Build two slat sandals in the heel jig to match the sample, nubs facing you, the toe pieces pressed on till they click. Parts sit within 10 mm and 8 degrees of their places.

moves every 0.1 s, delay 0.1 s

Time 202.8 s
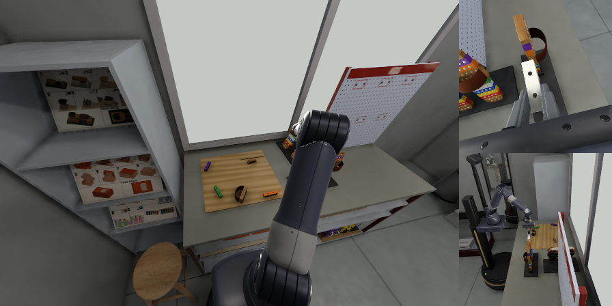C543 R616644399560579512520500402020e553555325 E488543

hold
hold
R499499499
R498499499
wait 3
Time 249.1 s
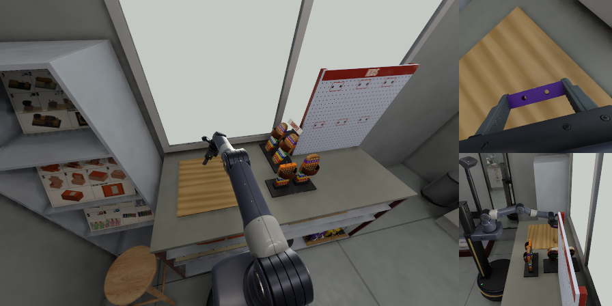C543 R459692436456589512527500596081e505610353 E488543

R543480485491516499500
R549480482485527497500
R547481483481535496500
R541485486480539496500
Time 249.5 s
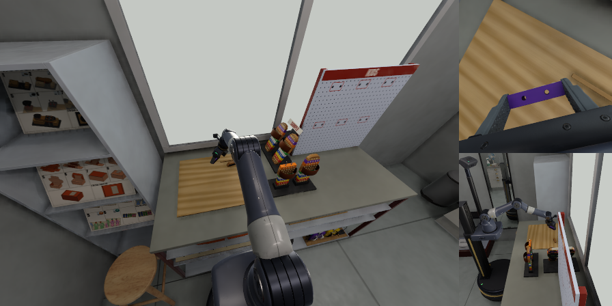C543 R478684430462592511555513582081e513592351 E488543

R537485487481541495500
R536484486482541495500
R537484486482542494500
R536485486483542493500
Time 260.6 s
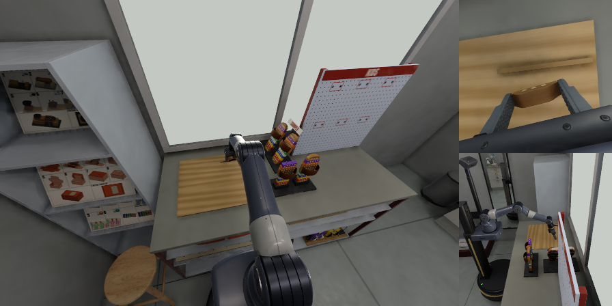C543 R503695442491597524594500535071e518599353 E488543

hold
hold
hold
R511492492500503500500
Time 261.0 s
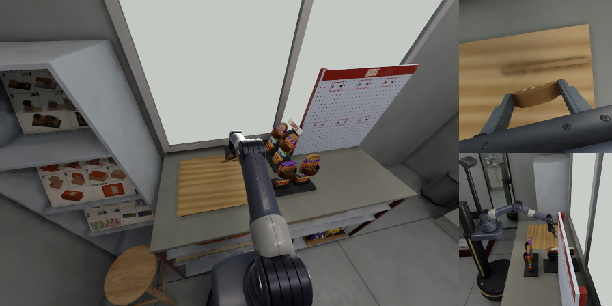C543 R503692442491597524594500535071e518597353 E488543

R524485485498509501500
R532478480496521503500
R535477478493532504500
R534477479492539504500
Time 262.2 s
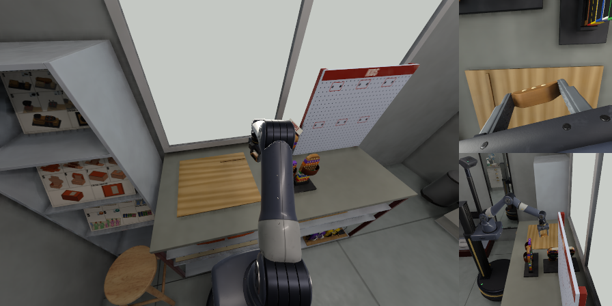C543 R542666417503600501528500404071e535569341 E488543

R529480479494544497500
R530480480495544496500
R530480481495544495500
R527480480495544495500
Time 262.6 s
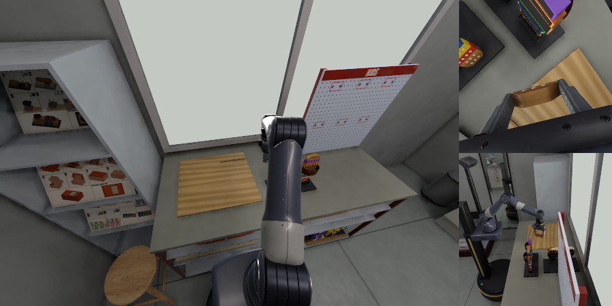C543 R555658408506599490462492408071e540565338 E488543

R527480480496544494500
R528480480496543493500
R530480479495542492500
R535479478496537492500
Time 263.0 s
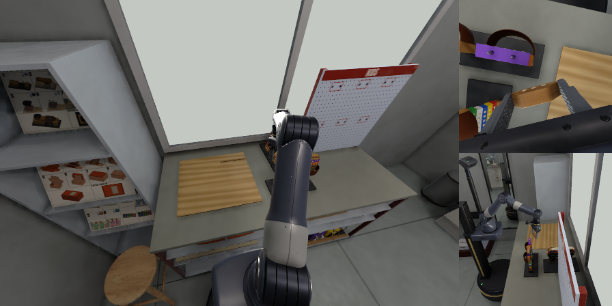C543 R565651401505598481417493444071e544563335 E488543

R538478476497531493500
R532488478498519496500
R522500484499507498500
R511503491499502499500
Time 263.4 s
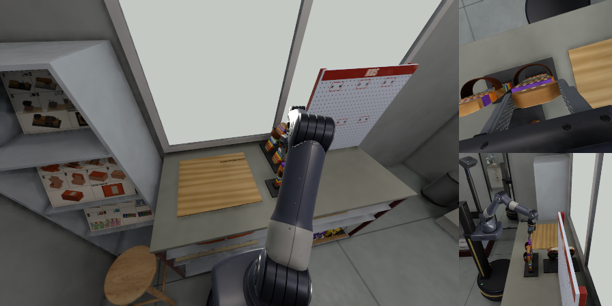C543 R579644392504597475402499480071e551560331 E488543

hold
hold
hold
hold
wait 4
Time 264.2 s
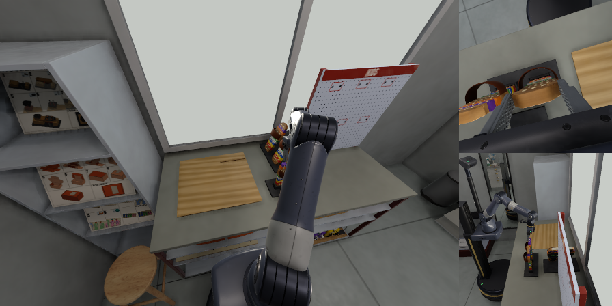C543 R581645390505596474402500480071e552560330 E488543

R499504504501499500500
R498509509
R498509507
R499507502
R500507499
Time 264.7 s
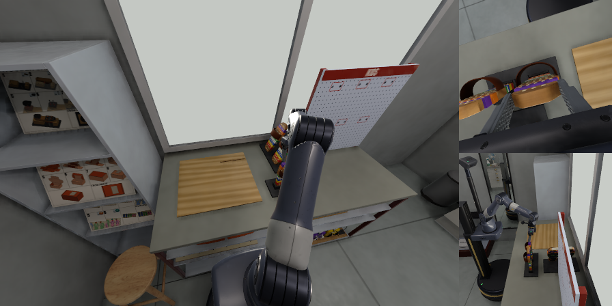C543 R580648393505597475402500480071e552562332 E488543

R500508498
hold
R500501499
hold
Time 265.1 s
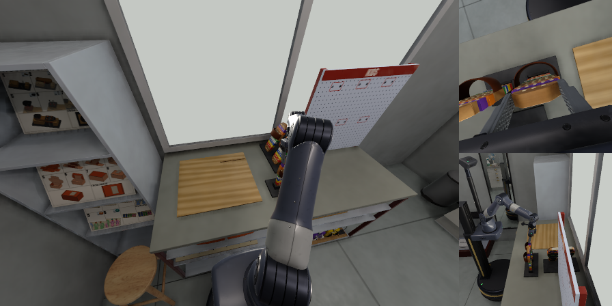C543 R580651393505597475402500480071e552563333 E488543

hold
R500500499
R500502499
R500503500
R499504500
R499504500
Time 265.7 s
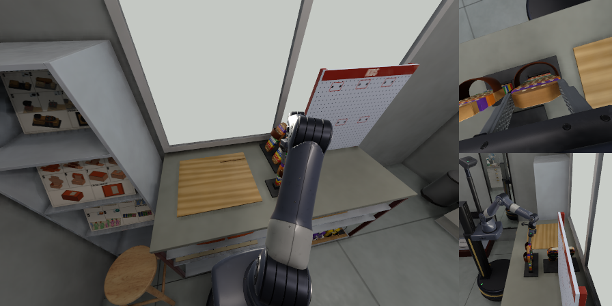C543 R581652393505597474402500480071e552564334 E488543

R499505499
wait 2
R499502499
R499500499
R499496499
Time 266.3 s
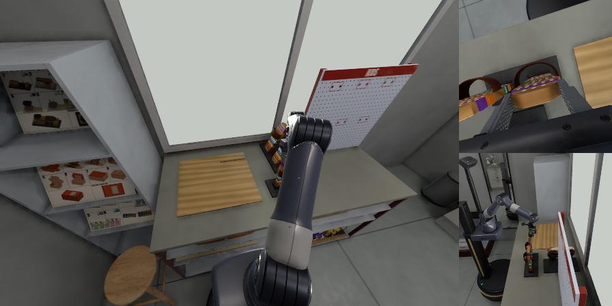C543 R580651393506597475402500480071e552564334 E488543

R500494498
R500494498
R500496499
hold
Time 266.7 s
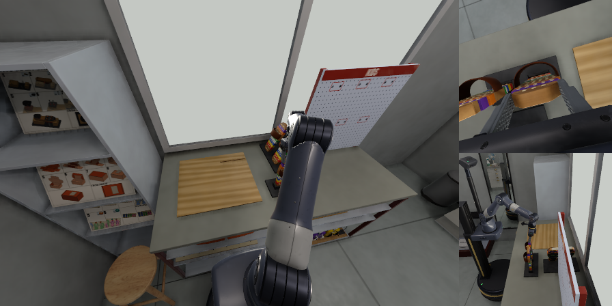C543 R580650393505597475402500480071e552563333 E488543

hold
R500502500
R500506500500500500514
R500505500500500500512
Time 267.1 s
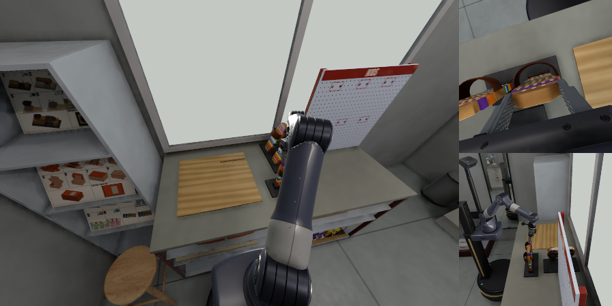C543 R580651393505597475402500480071e552563333 E488543

hold
hold
hold
hold
R499487501
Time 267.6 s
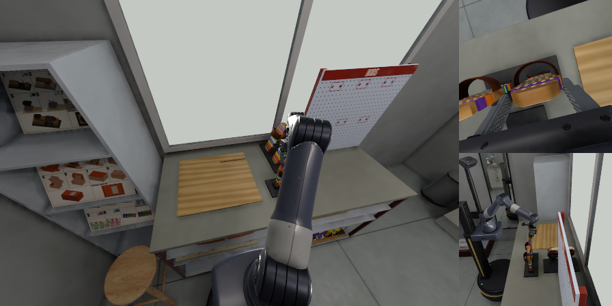C543 R580652393505597475402500480083e552564334 E488543

R497474501
R492471490
R488473476500500500527
R486473466
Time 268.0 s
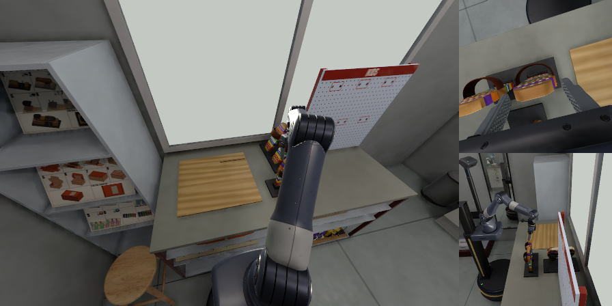C543 R578643391505597475402500480083e551560331 E488543

R486473462
R488479467
R490485475
R495493486
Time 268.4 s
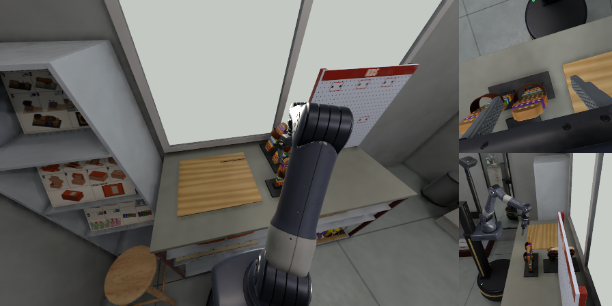C543 R573633377505597475402500480110e546547318 E488543

hold
R500500499
hold
hold
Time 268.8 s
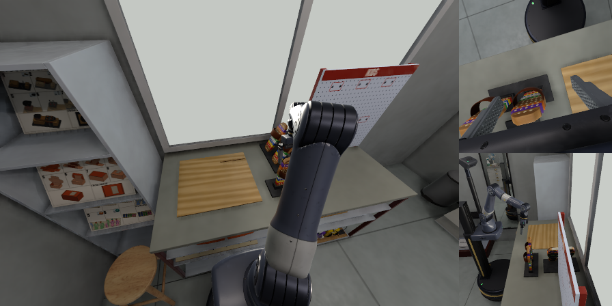C543 R572632375505597475402500480110e545544314 E488543

hold
hold
hold
hold
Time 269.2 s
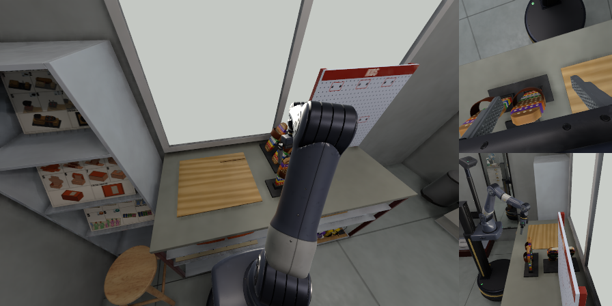C543 R572632375505597475402500480110e545545314 E488543

hold
hold
hold
hold
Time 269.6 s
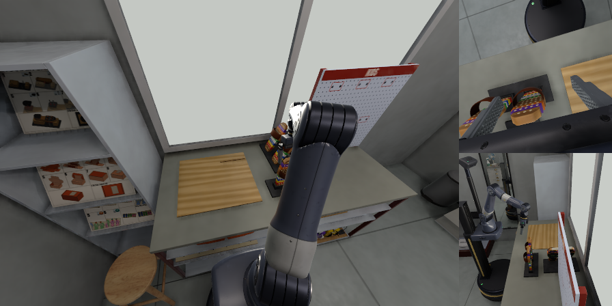C543 R572632375505597475402500480110e545545314 E488543

done
